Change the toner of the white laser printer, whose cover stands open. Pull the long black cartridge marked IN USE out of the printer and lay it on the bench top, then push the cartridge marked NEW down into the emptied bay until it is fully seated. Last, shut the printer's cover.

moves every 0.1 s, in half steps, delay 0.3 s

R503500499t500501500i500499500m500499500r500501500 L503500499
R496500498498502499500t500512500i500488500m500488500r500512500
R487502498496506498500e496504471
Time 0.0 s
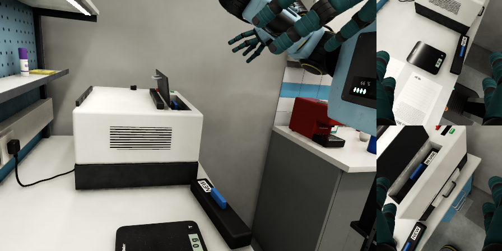C517 R550490494432565534562526574112t519434631i519566631m481566631r481434631e530455426 L533486330460568561578490562112t519566631i519434631m481434631r481566631e584502249

R474504499494510495500t500511500i500489500m500489500r500511500e492514456
R461506497490514493500t500510499i500490499m500490499r500510499e487524443
R450510494489518490500t500511500i500490500m500490500r500510500
R444514493487520489500t500511500i500489500m500489500r500511500 L502498501
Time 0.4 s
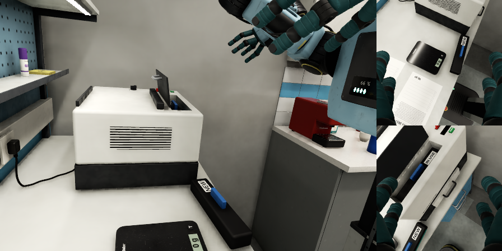C517 R548490494433566534564526573095t519445631i519556632m481556632r481444632e530456425 L533486330460568561578490562112t519566631i519434631m481434631r481566631e584502249

R439520493486522489500t500512500i500489500m500489500r500511500
R436524494486522489500t500512500i500489500m500489500r500511500
R432528494487522489500t500512500i500489500m500489500r500511500
R433532492487520489500t500505500i500489500m500489500r500511500
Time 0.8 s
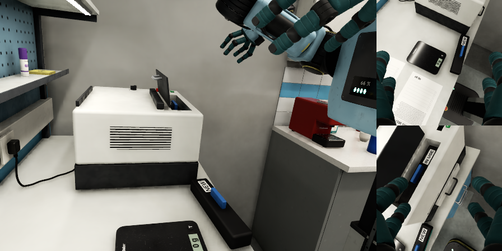C517 R540492494441572536572527564071t519457631i519545631m481545631r481455631e528461415 L533486330460568561578490562112t519566631i519434631m481434631r481566631e584502249

R431534491486520491500t500504500i500495500m500495500r500505500
R431538491488518492500i500495500m500495500r500505500
R433540492488518492500t500508498i500491498m500491498r500509498
R435544491490516493500t500502499i500497499m500497499r500503499
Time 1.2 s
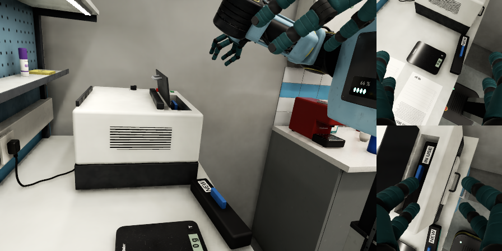C517 R528497493451579537581526552047t519469631i519532632m481532632r481468632e526471406 L533486330460568561578490562112t519566631i519434631m481434631r481566631e584502249

R437546492490516493500t500499500
R437546492492514494500t500497501i500503501m500503501r500497501
R439548493492514494500
R440550491492512494500
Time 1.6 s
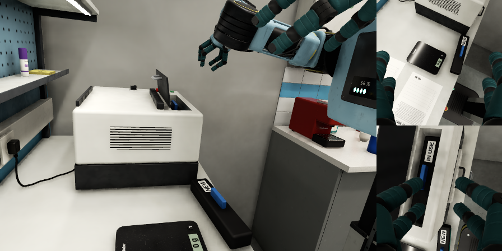C517 R517504491459584536587525541037t519474630i519527630m481527630r481473630e526478400 L533486330460568561578490562112t519566631i519434631m481434631r481566631e584502249

R442550492492512494500
R443550490494510495500
R448546493494510495500
R452544493495508497500
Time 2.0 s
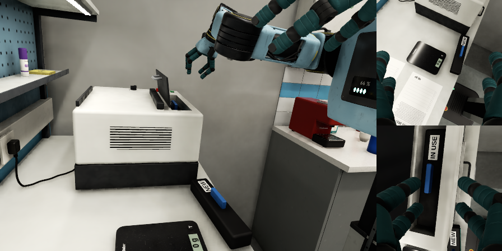C517 R506513490465587534592523533042t519471631i519529631m481529631r481471631e527484397 L533486330460568561578490562112t519566631i519434631m481434631r481566631e584502249

R461536494495508497500
R469530496496506498500
R478522496496504498500
R483516498498504499500
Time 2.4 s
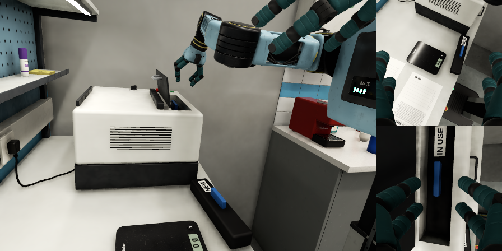C517 R497521488470590533594521526042t519471631i519530631m481530631r481470631e527489397 L533486330460568561578490562112t519566631i519434631m481434631r481566631e584502249

R489510499
hold
hold
hold
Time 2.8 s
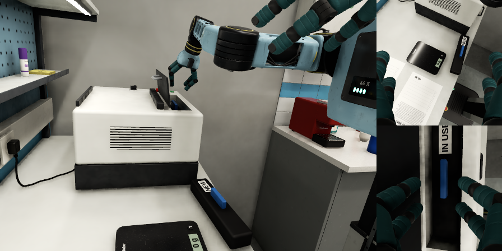C517 R492525488473591532595521523042t519471631i519530631m481530631r481470631e526491398 L533486330460568561578490562112t519566631i519434631m481434631r481566631e584502249

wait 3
R504498500
hold
hold
R504498500
hold
hold
R502500501498500499500t500501500i500498500m500498500r500502500
R500508504493498497500t500508500i500492500m500492500r500508500
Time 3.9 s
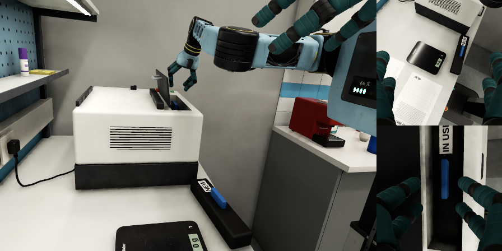C517 R492525488472591532595521523042t519471631i519530631m481530631r481470631e527491398 L533486330460568561578490562112t519566631i519434631m481434631r481566631e584502249

R497518510483496494500t500509498i500486497m500486497r500514497
R494528517474494490500t500504500i500495500m500495500r500505500
R494536522467494486500t500504500i500495500m500495500r500505500
R491540522463494484500t500511497i500483494m500483494r500517494
R491540522465494485500t500503500i500498500m500498500r500502500
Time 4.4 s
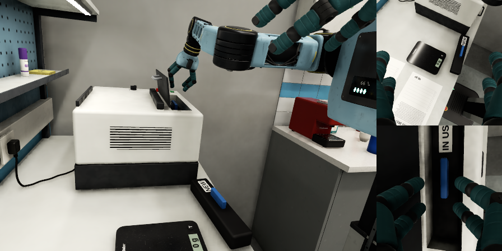C517 R492526488474592529595520523030t519477631i519524631m481524631r481476631e526490400 L533486330460568561578490562112t519566631i519434631m481434631r481566631e584502249

R493540519468494487500t500509497i500486495m500486495r500514495
R498538514476496491500t500496502i500507503m500507503r500493503
R500538509485498495500
R501540503492498498500
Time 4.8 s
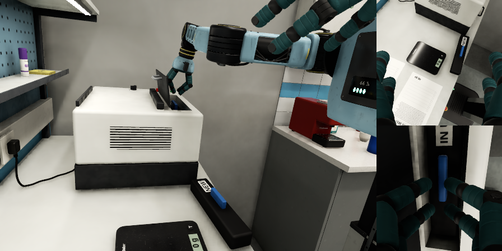C517 R490533491482598509596516523010t519485629i519512628m481512628r481488628e522488414 L533486330460568561578490562112t519566631i519434631m481434631r481566631e584502249

R503536499
R504530497
R503520499
R503512499
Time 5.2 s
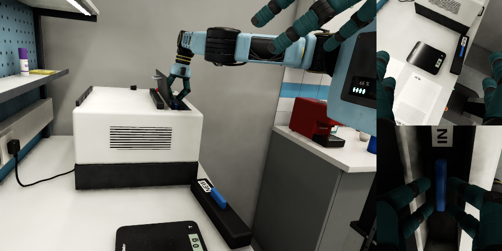C517 R489540493486599497596514523019t519482631i519517631m481517631r481483631e522489422 L533486331460568561578490562112t519566631i519434631m481434631r481566631e584502249

R503506499
R503504499t500505500i500495500m500495500r500505500
R503504499i500495500m500495500
R504504500t500505500i500495500m500495500r500506500
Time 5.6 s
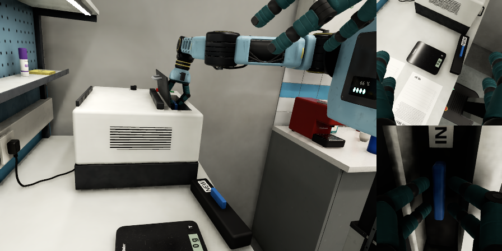C517 R489545493486599497596514523021t519481631i519518631m481518631r481482631e522491422 L533486330460568561578490562112t519566631i519434631m481434631r481566631e584502249

Rt500505500i500495500m500495500r500506500
Rt500506497i500491496m500491496r500510496
R503500499t500518491i500474486m500474486r500528485
Rt500527483i500461471m500461471r500540470
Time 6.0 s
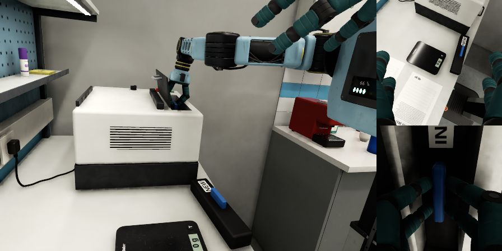C517 R489545493486599497596514523012t519485631i519514631m481514631r481485631e522492422 L533486330460568561578490562112t519566631i519434631m481434631r481566631e584502249

Rt500528483i500461470m500461470r500541468
Rt500528482i500460468m500460468r500542466
R504490500t500528482i500460468
R504476500e499484502
R503454499m500460468e498472499
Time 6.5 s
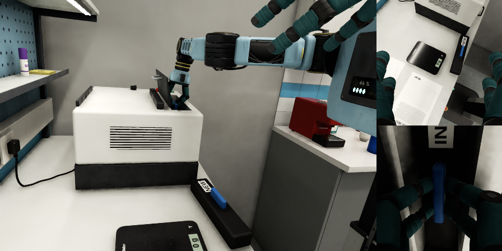C517 R489546493487599497596514523007t519488630i519511630m481511630r481488631e522492422 L533486330460568561578490562112t519566631i519434631m481434631r481566631e584502249

R503428499
R504406497
R505396498
R505404498
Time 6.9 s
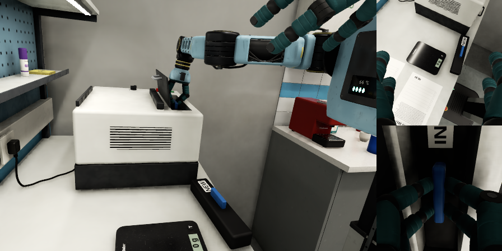C517 R489543493487599497596514523007t519488630i519511630m481511630r481488631e522490422 L533486331460568561578490562112t519566631i519434631m481434631r481566631e585501249

R505420498
R505442498
R504466497
hold
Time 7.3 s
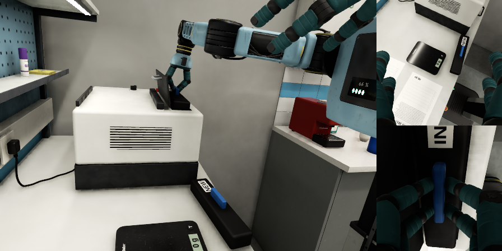C517 R489528493486599497596514523007t519488630i519511630m481511630r481488631e522483423 L533486331460568561578490562112t519566631i519434631m481434631r481566631e584502249

hold
hold
hold
R505494498
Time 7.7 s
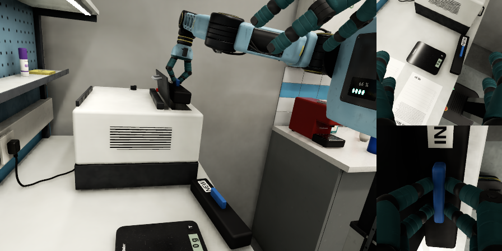C517 R489522493486599497596514523007t519488630i519511630m481511630r481488631e522480424 L533486331460568561578490562112t519566631i519434631m481434631r481566631e584502250

hold
hold
R506492496
hold
hold
R504494495
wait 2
R515466496504498502500
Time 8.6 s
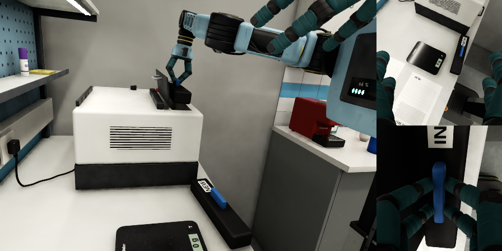C517 R489522493486599497596514523007t519488630i519511630m481511630r481488631e522480423 L533486331460568561578490562112t519566631i519434631m481434631r481566631e584502249

R526434492505496503500
R534398485511492505500e509446473
R532376475514490507500e515430460
R517368459518484509500e520426450
R497370445522480510500
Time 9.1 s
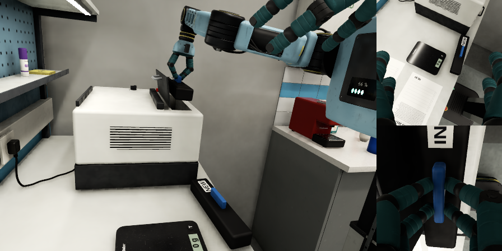C517 R491516493486599498596514525007t519488630i519511630m481511630r481488631e523479422 L533486331460568561578490562112t519566631i519434631m481434631r481566631e584502249

R469386432523476513500
R445404420523476513500
R426428409521474512500t500527483i500459467
R419450401517472510500
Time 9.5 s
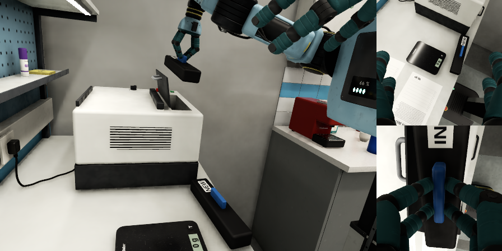C517 R493496486480598507592516535007t519488629i519511630m481511630r481488631e525468415 L533486331460568561578490562112t519566631i519434631m481434631r481566631e584502249

R415470395514470507500
R416486393511468505500e514506453
R419500392510466503500
R421512391506464501500
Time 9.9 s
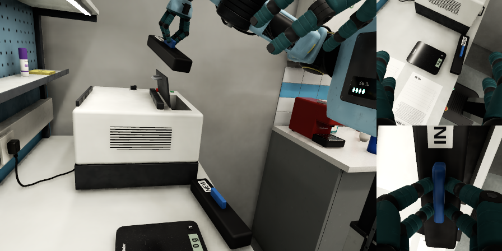C517 R480485472472595515585517551007t519488630i519511630m481511630r481488631e528466404 L533486331460568561578490562112t519566631i519434631m481434631r481566631e584502249

R427526389503462499500
R431540389501460498500
R439550391498458495500
R446558390497456492500
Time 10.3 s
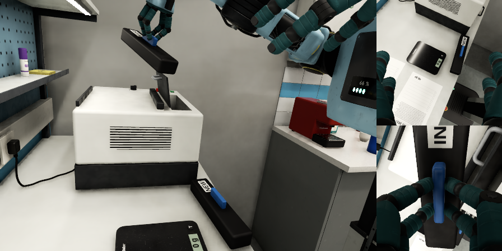C517 R465485454469594515573514567007t519488630i519511630m481511630r481488631e530468397 L533486330460568561578490562112t519566631i519434631m481434631r481566631e584502249

R454566392496456489500
R463570391496456489500
R473578394494454488500
R483582401493454488500
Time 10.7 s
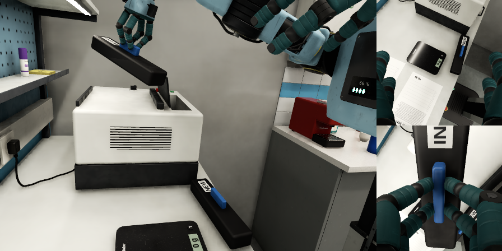C517 R454495435470595507555511583007t519488630i519511630m481511630r481488631e530472393 L533486330460568561578490562112t519566631i519434631m481434631r481566631e584502249

R492594410494454486500
R501602420494456484500
R511614436494458484500
R518622453494462484500
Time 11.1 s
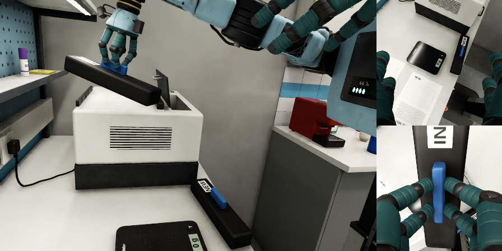C517 R449508417477597497533510594007t519488630i519511630m481511630r481488631e530477391 L533486330460568561578490562112t519566631i519434631m481434631r481566631e584502249

R527626475496468485500
R532628493496472485500t500527484m500459467r500542465e501556503
R538628509497476488500e501556503
R542628518499480488500e504554502
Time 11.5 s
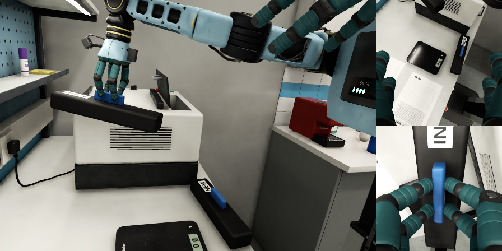C517 R450529406489599491510510599007t519488629i519511630m481511630r481488631e530484390 L533486330460568561578490562112t519566631i519434631m481434631r481566631e584502249

R545626522500484491500e510556498
R549626523501486494500e513558495
R549624519502490496500e513558495
R549624514504492497500e518558495
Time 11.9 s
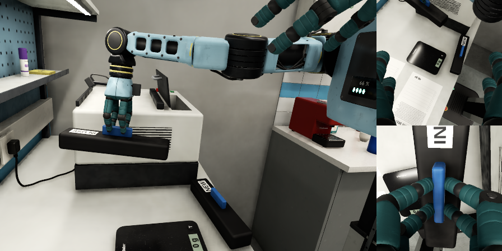C517 R456551407498599489497511599007t519488630i519511630m481511630r481488631e531494390 L533486330460568561578490562112t519566631i519434631m481434631r481566631e584502249

R543616507503494499500e516554499
R536608504e513550506
R523594502e508542515
R513582500e502536523
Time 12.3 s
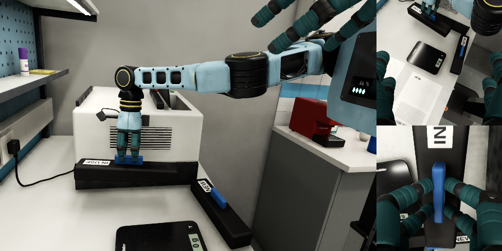C517 R463574410501599490492510599007t519488630i519511630m481511630r481488631e533504388 L533486330460568561578490562112t519566631i519434631m481434631r481566631e584502249

R508562502e499528526
R504546500e498520523
R504530502
R504522502
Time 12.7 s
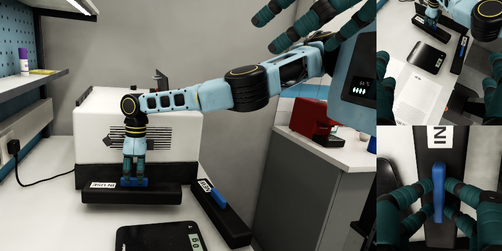C517 R467591410502600490490510599007t519488630i519511630m481511630r481488631e535512390 L533486330460568561578490562112t519566631i519434631m481434631r481566631e584502249

hold
hold
hold
hold
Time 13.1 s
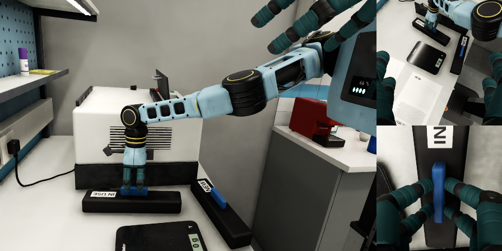C517 R467597410501600490490510599007t519488630i519511630m481511630r481488631e535515393 L533486330460568561578490562112t519566631i519434631m481434631r481566631e584502249

hold
Re505518509
Re511536514
Re519550520
Re518552527
Re518550531
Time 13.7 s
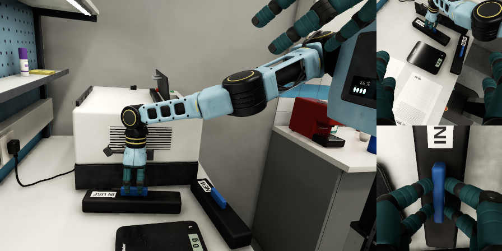C517 R467597410501600491490509599007t519488630i519511630m481511630r481488631e535516393 L533486330460568561578490562112t519566631i519434631m481434631r481566631e584502249

Re518548537
Re515544543
R504500502e512540548
Re511536552
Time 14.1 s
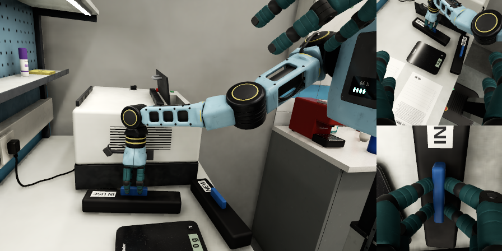C517 R466597410501600491490509599007t519488630i519511630m481511630r481488631e539524396 L533486330460568561578490562112t519566631i519434631m481434631r481566631e584502249

Re509530555
hold
hold
Rt500526485
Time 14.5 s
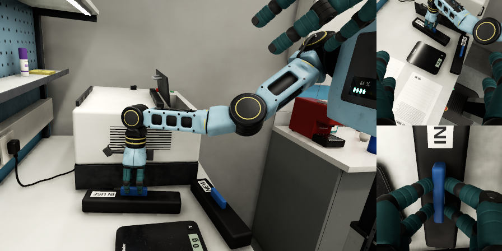C517 R466597410501600491490509599007t519488630i519511630m481511630r481488631e541532403 L533486330460568561578490562112t519566631i519434631m481434631r481566631e584502249

hold
hold
R504498502t500524487i500462471m500462471r500539469
R504500502t500511495i500480490m500480490r500521489
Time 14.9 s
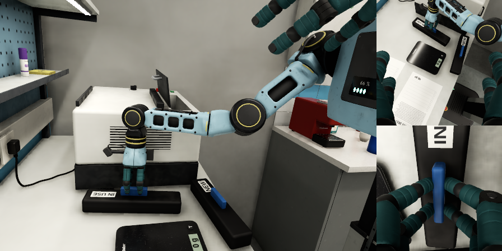C517 R466597410501600491490509599007t519488630i519511630m481511630r481488631e542534408 L533486330460568561578490562112t519566631i519434631m481434631r481566631e584502249

R504498502t500499500i500501500m500501500r500499500
R504492500t500498500i500503500m500503500r500497500
R505470498500496500500t500496500i500504500m500504500r500496500
R510446498500492500500t500493500i500508500m500508500r500492500
R521440499501480503500t500492501i500509500m500508500e516514494
R534452503501468503500t500495501i500506500r500495500e526524497
R547468505502456505500m500503500
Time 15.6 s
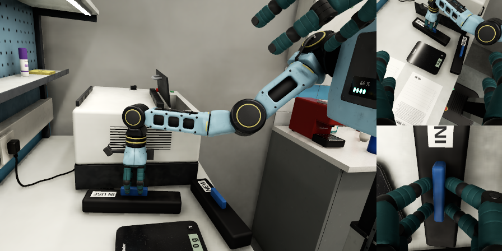C517 R467596410501600490490510599013t519485630i519515631m481515631r481485631e543535407 L533486330460568561578490562112t519566631i519434631m481434631r481566631e584502249

R553478505500452504500
R556484503499452506500
R558488504499452506500
R560492504501452507500
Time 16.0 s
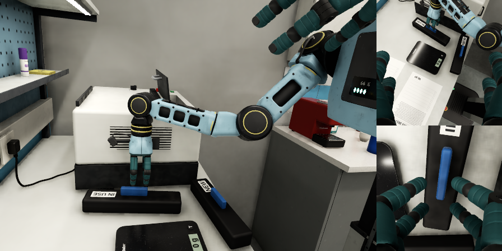C517 R471587410500600491474508596028t519478631i519522631m481522631r481478631e547538406 L533486330460568561578490562112t519566631i519434631m481434631r481566631e584502249

R562494505500452509500
R563496503498452508500
R563496503497452510500
R561498503497452510500
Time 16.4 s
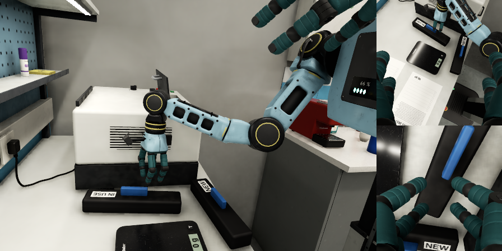C517 R480585410498600491449506585028t519478631i519522631m481522631r481478631e556545406 L533486330460568561578490562112t519566631i519434631m481434631r481566631e584502249

R560498504496452509500
R560498504496452509500
R562498505494452508500
R562498505494454508500
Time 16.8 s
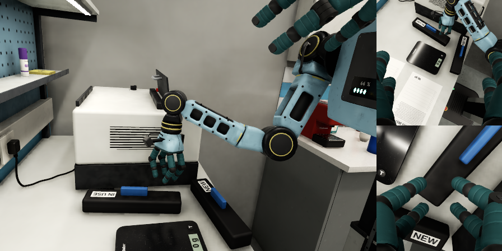C517 R490584411494599490427502568028t519478631i519522631m481522631r481478631e567551407 L533486330460568561578490562112t519566631i519434631m481434631r481566631e584502249

R562498505492454507500
R560498504492454507500
R560500504492452507500
R560500504492452507500
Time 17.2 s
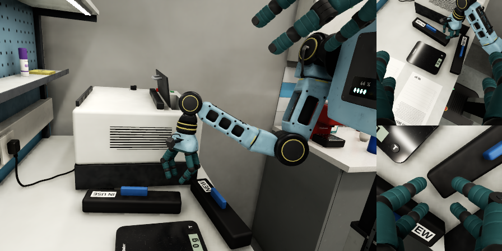C517 R500584411492599486411499545028t519478631i519522631m481522631r481478631e577554411 L533486330460568561578490562112t519566631i519434631m481434631r481566631e584502249

R560500504493452505500
R560498504494452504500
R560498504492452503500
R560498504493452501500
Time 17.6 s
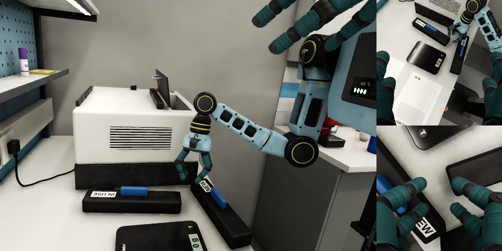C517 R510584412492598479402496519028t519478631i519522631m481522631r481478631e587556415 L533486330460568561578490562112t519566631i519434631m481434631r481566631e584502249

R560498504493454501500
R556498504496456500500
R549498504497462501500e529494541
R539498503498470499500e521494539
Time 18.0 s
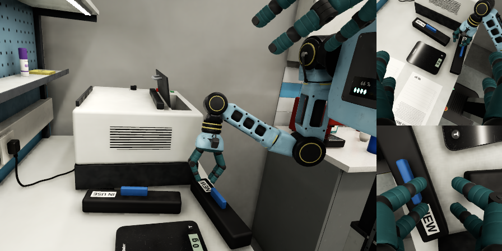C517 R520583412496596474401493491028t519478631i519522631m481522631r481478631e594556420 L533486330460568561578490562112t519566631i519434631m481434631r481566631e584502249

R528500502498480499500e515494534
R516500503498488499500
R508500502
hold
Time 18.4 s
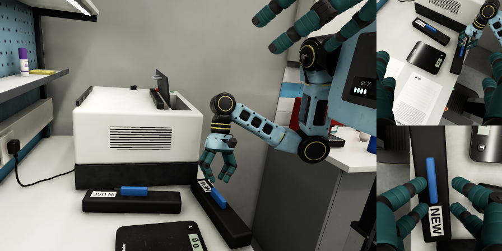C517 R529583413501596472405492469028t519478631i519522631m481522631r481478631e600556426 L533486330460568561578490562112t519566631i519434631m481434631r481566631e584502249

hold
hold
hold
R501500503
R498500504
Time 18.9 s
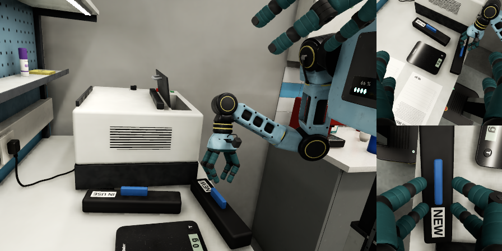C517 R531583413503596472407493464028t519478631i519522631m481522631r481478631e602555429 L533486330460568561578490562112t519566631i519434631m481434631r481566631e584502249

hold
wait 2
R504506497507500503500e508498515
R505512494516502508500t500506498i500491497m500491497r500510497e517494530
R508522488525502512500t500502500i500497500m500498500r500502500e527492531
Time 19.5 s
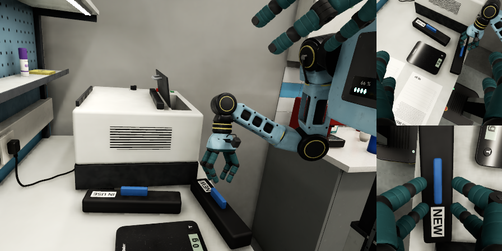C517 R530583413503596472407493464028t519478631i519522631m481522631r481478631e601555429 L533486330460568561578490562112t519566631i519434631m481434631r481566631e584502249

R509524486530502517500t500509497i500487496m500487496r500513496
R509526486528502516500t500498501i500503501m500502501r500498501
R509526486524502514500t500506498i500491497m500490497r500510497
R504532491517502510500t500496502i500506502m500506502r500494502
